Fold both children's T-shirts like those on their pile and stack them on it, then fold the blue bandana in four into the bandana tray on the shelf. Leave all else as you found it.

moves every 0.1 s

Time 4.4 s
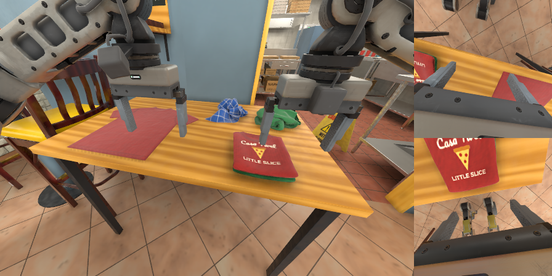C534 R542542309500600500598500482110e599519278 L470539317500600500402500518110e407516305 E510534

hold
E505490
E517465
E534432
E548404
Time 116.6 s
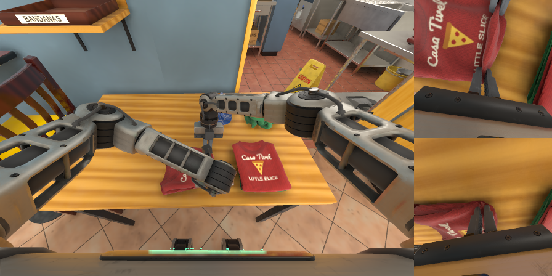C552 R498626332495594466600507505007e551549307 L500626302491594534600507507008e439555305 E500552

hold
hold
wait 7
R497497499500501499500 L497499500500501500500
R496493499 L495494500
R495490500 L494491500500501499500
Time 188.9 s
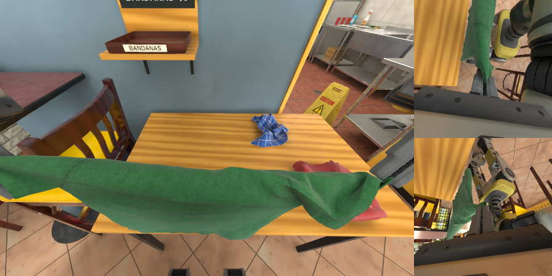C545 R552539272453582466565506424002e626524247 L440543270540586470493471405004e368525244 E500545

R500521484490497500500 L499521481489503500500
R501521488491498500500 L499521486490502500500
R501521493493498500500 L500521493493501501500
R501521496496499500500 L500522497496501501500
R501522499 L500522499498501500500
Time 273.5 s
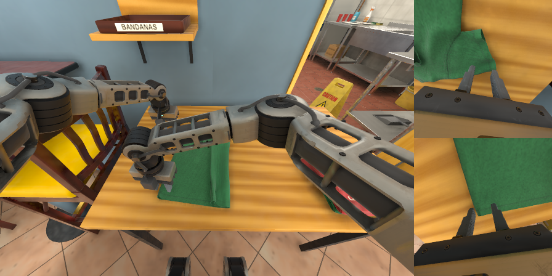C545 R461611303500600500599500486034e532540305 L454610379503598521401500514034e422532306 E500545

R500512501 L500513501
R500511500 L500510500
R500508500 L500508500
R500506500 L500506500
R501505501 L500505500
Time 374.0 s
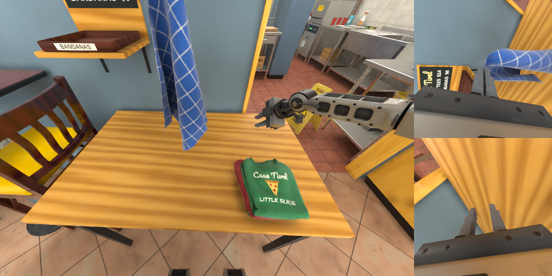C545 R554598377467579551491552415028e605534287 L473493349507553584504584447002e404489284 E500545

hold
hold
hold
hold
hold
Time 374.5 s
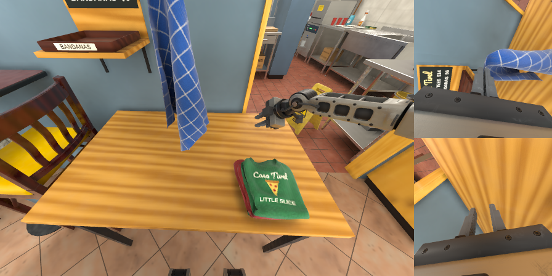C545 R554598377467579551491552415028e605534287 L473493349507553584504584447002e404489284 E500545

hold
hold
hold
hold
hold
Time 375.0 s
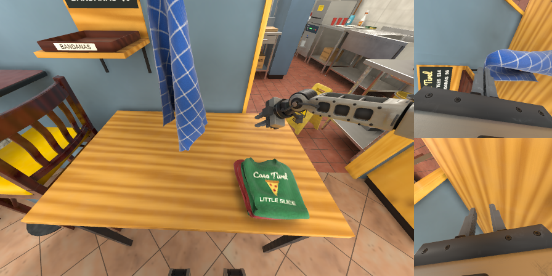C545 R554598377467579551491552415028e605534287 L473493349507553584504584447002e404489284 E500545

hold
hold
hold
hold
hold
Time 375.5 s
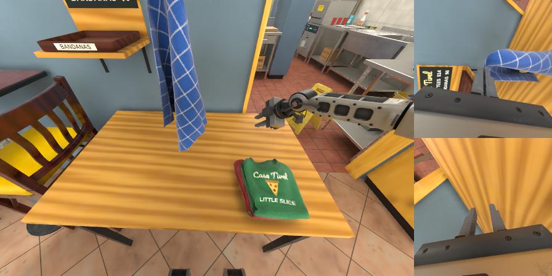C545 R554598377467579551491552415028e605534287 L473493349507553584504584447002e404489284 E500545

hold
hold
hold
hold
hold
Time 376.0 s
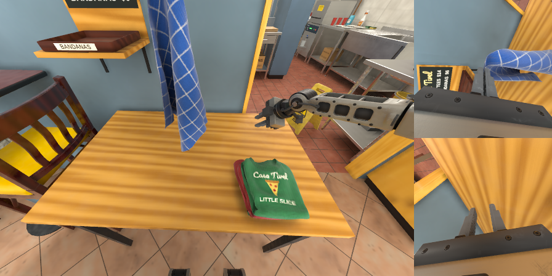C545 R554598377467579551491552415028e605534287 L473493349507553584504584447002e404489284 E500545

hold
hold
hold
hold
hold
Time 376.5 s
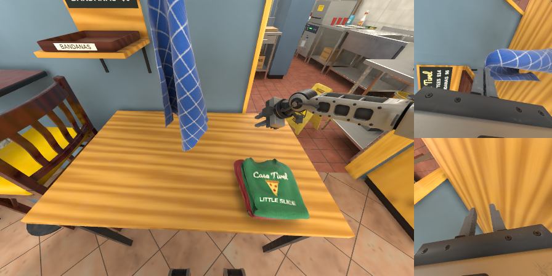C545 R554598377467579551491552415028e605534287 L473493349507553584504584447002e404489284 E500545

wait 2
R500500499500500500505
R500497496500502501500 L501500502
R500495493500503502500 L501500505500499500500
R499493491499504502500 L502500506
R499493489499504502500 L503500506500498500500
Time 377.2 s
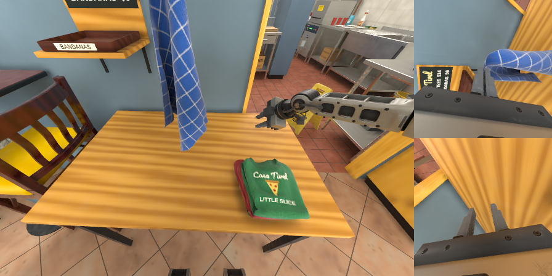C545 R554596374467579552487551415033e607533285 L474493351506553584505584447002e405488285 E500545

R498492488499505503500 L503500506
R497492488499505503506 L503501506500498500500
R497491488499505503500 L503501508
R496491487499506503507 L503500508500498500500
R495490486499506503500 L504499508500498500500
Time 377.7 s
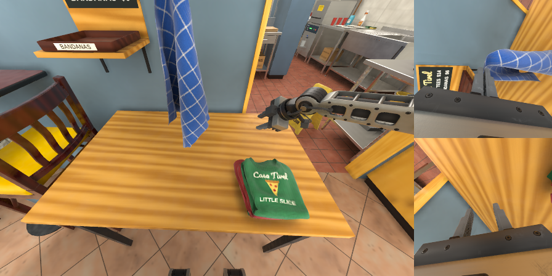C545 R553592367469578554476549416042e611530281 L475493355503553584506584446002e409488287 E500545

R493490486499506503504 L505499507501498500500
R492489486499507504500 L505500508501498500500
R491490486499507504504e503494495 L505500508500498500500
R491490486498507503500 L505500508500497500500
R490490485498507504504 L505500507500497500500
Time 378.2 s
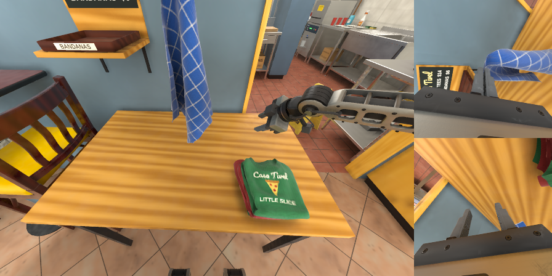C545 R548586360471577557462545419050e613528278 L478493359499553585509584447002e414487289 E500545

R490490485499507504500 L505499508500498500500
R489490486499507504500 L506499508500498500500
R487489487500508506500 L507500507500497500500
R486489486501509508500 L507500507500496500500
R483489485502510509500 L508500508501496500500
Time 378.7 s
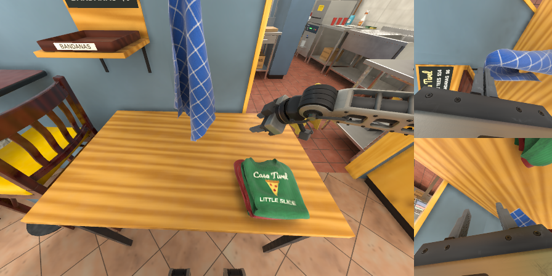C545 R542580352471574561446540426054e615528276 L481493363495553584511584447002e421486291 E500545

R479490485503510510500 L509500508501497500500
R476490486503510510500 L509500508500497500500
R474490486503510510500 L509500507500496500500
R473490486503510510500e489504514 L510500507500496499500
R472490488503510510500 L509500506500497499500
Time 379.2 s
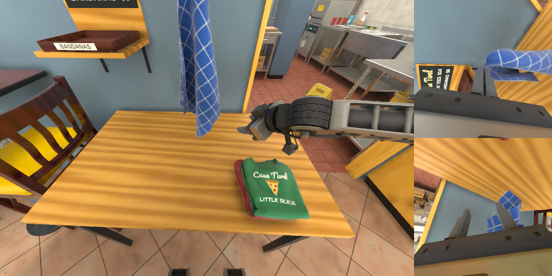C545 R529574344471565570427532440054e612531279 L486493367489553584515584448002e430485293 E500545

R472490490503509509500 L508499506500497500500
R473491492503509509500 L508499505501496500500
R475491494502510510500 L507500504501496500500
R477491496502509509500 L506500504500497500500
R478493498503509507500 L505500503500498500500
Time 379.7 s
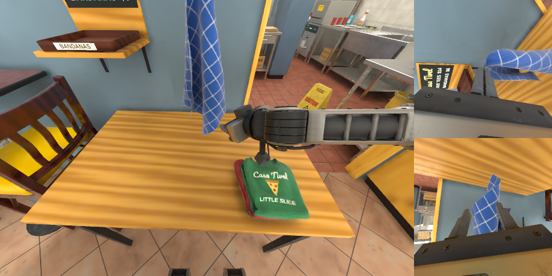C545 R515569340474557578413521456054e601535290 L490492370484553583519584450002e437485294 E500545

R478494500503509506500e474506520 L505500502500498500500
R479495501502508506500e474504518 L504500502500498500500
R480495502502508506500e474504516 L503500503
R481495502502508505500e474505515 L503500502500499500500
R481494502502507505500e473504513 L502500502500498500500
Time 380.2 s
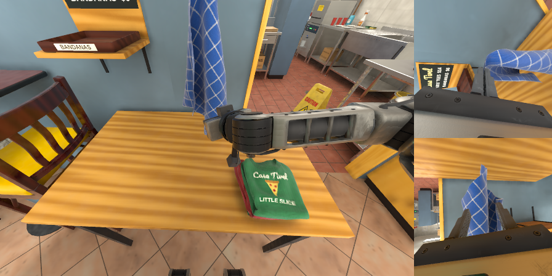C545 R504566341480551584405512471054e587538300 L492493371481553583520584450002e441485294 E500545

R482495503502507505500 L502501501
R483495504502507504500 L503500501500499500500
R484496505502506504500e476495509 L502500501
R485496506502506504500e477489508 L502500501500498500500
R486496506501505504500e479485507
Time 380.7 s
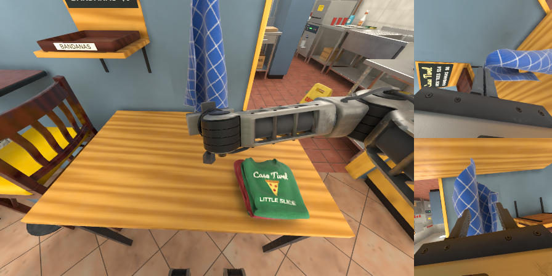C545 R495564343487546588402505483054e573537305 L494493372479554582521584450002e445485294 E500545

R486497506501505503500e479486506 L502501500
R487498506501505503500e481488505 L501500500501499500500e502499498
R489498505501504503500e485490504
R493500502 Le503501498
R498499501
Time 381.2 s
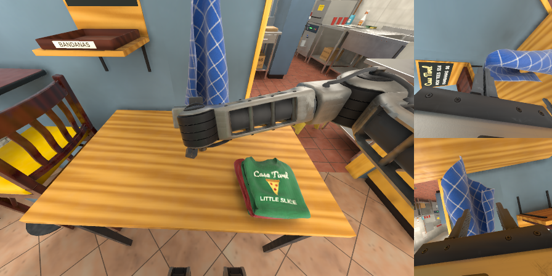C545 R489562346492544589400500491054e564530307 L494492372478553582522585451002e446484293 E500545

L500499500500500500500
hold
hold
hold
hold
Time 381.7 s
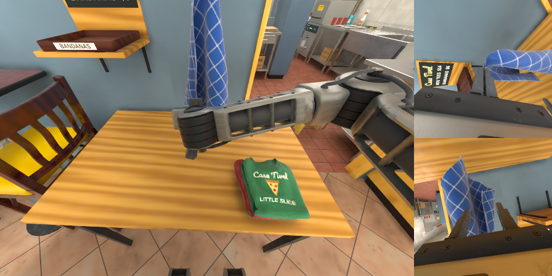C545 R489562346491544589400500490054e565531307 L494493372478553582522585451002e446484293 E500545

hold
hold
R499501503
R499503507500500500497e498498500
R499505509500500500507e498498500
R499505510500500500505e498500500
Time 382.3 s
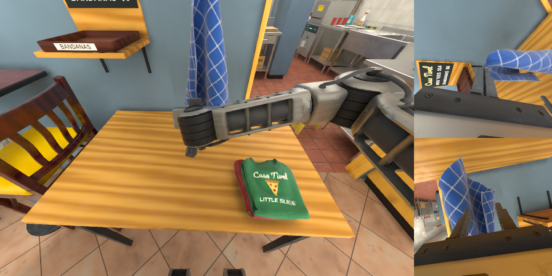C545 R488564349492544589400500491051e564530308 L494493372478553582522585451002e446485293 E500545

R498506511e498503500
R498506513500500500504e499504500
R498506514e500503500
R498507514500500500497e498503500
R498507515e498502500 Le501503500
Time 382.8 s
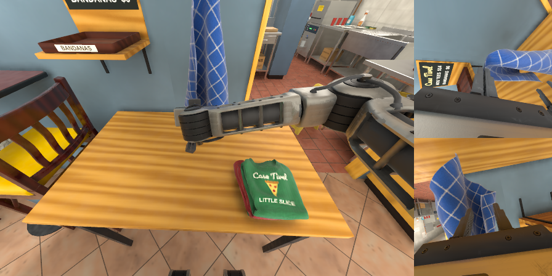C545 R487569356492544589400500491042e563533308 L494494372478553582522585451002e445485294 E500545

R498507516
R498506516
R499507514500500501495
R499507513
R499506513
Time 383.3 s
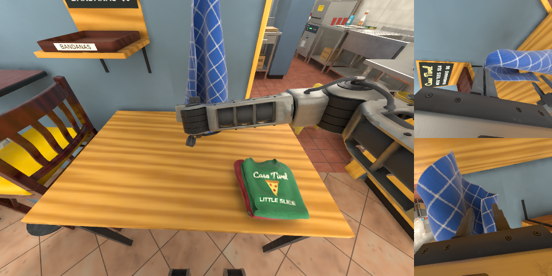C545 R486571364492544589400499491037e562534308 L494493372478553582522585451002e446485294 E500545

R498505511
R499505509
hold
R501501502501500500503
hold
